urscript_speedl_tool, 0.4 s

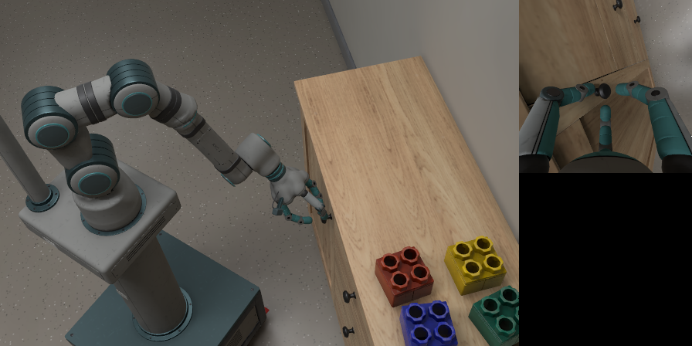R 10 1468 976, 55 81 -21, -55 53 64, 44, tips 0 -32 179, 27 16 178, -27 16 179. Camera 2152, -8 79 61, 99 11 0

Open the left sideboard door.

speedl(in_tool([-0.003, -0.002, 0.066, 0.00, 0.00, 0.00]), a=5)
rq_move(194)
set_thumb([0.000, 0.000, 0.000])
set_index([0.000, 0.000, 0.000])
set_middle([0.000, 0.000, 0.000])
